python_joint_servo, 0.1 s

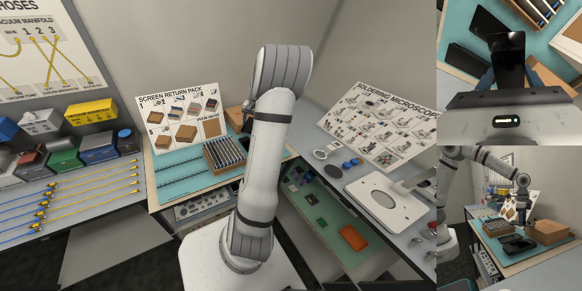R joints 33 24 97 0 59 17, 509 -291 119, 0 0 -100, 76 65 0, 67. Torso joints 380. Base. Head -23 46. Camera -2 119 612, 64 -27 -72, -39 -92 0
arm.servo_j([0.575, 0.422, 1.687, 0.001, 1.033, 0.289])
arm.gripper.move(0.067)
torso.move(0.380)
base.move(0.000, 0.000, 0.000)
head.move(-0.399, 0.809)

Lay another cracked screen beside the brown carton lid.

arm.servo_j([0.568, 0.462, 1.623, 0.001, 1.057, 0.463])
arm.gripper.move(0.061)
